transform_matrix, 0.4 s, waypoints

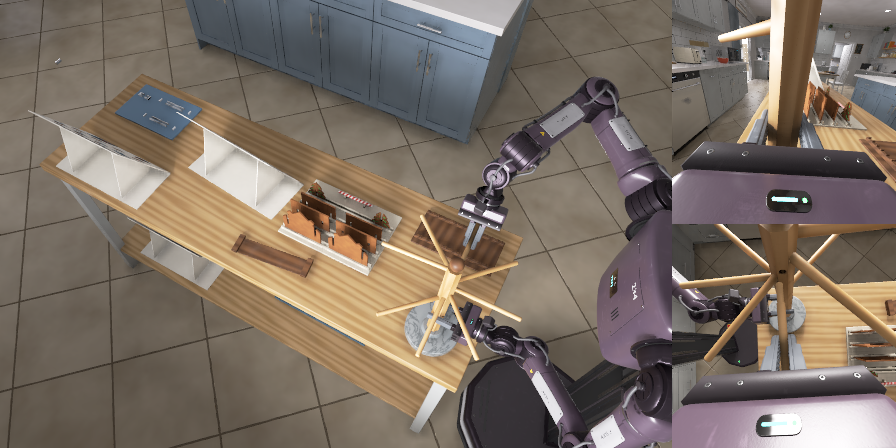R 455 -127 1223, 10 45 -89, 98 -22 0, 11. L 500 -12 1014, 98 -22 0, -22 -98 0, 38. Base. Camera 598 615 2375, 16 -52 -84, -96 -26 -2
right matrix: 0.193 0.976 0.099 0.455 0.865 -0.217 0.453 -0.127 0.464 -0.001 -0.886 1.223; gripper: 0.011
left matrix: -0.003 -0.217 0.976 0.500 -0.003 -0.976 -0.217 -0.012 1.000 -0.004 0.002 1.014; gripper: 0.038
base: 0.000 0.000 0.000

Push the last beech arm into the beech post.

right matrix: 0.192 0.976 0.101 0.457 0.863 -0.217 0.457 -0.120 0.468 -0.001 -0.884 1.223; gripper: 0.000
left matrix: -0.001 -0.215 0.977 0.500 -0.014 -0.976 -0.215 -0.012 1.000 -0.014 -0.002 1.015; gripper: 0.000
base: 0.000 0.001 0.000
